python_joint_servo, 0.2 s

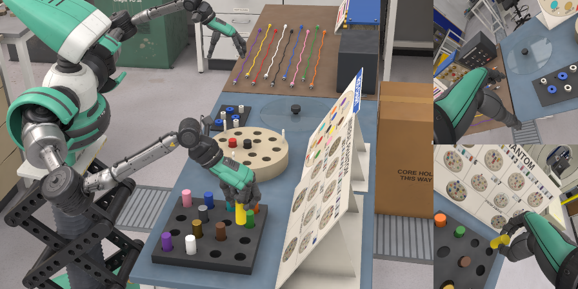R joints 82 57 -46 81 65 -82 15, 620 -381 163, 0 0 -100, 100 1 0, 17, tips 15 32 123, 24 64 125, 6 64 124, -9 40 58, -21 40 53. L joints 100 100 -68 116 85 -78 25, 429 444 182, 0 0 -100, -99 -13 0, 96, tips 15 12 123, 21 -106 124, 4 -106 125, -13 -107 122, -28 -104 102. Torso joints 232. Base. Camera 849 -1540 1039, -20 83 -52, 98 20 -5
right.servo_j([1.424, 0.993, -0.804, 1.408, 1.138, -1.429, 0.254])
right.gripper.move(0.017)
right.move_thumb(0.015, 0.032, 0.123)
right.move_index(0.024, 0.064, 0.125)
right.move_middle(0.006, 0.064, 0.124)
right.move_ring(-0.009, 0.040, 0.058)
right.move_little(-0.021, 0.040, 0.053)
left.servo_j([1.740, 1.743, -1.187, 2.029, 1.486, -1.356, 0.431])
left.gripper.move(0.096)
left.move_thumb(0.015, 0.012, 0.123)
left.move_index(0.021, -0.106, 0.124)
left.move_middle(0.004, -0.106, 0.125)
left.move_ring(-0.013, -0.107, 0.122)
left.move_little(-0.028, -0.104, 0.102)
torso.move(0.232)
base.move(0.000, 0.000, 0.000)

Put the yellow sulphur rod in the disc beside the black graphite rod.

right.servo_j([1.432, 0.936, -0.807, 1.486, 1.134, -1.467, 0.298])
right.gripper.move(0.002)
right.move_thumb(0.017, 0.054, 0.115)
right.move_index(0.022, 0.051, 0.121)
right.move_middle(0.005, 0.052, 0.119)
right.move_ring(-0.009, 0.041, 0.057)
right.move_little(-0.021, 0.041, 0.052)
left.servo_j([1.741, 1.744, -1.187, 2.029, 1.487, -1.356, 0.431])
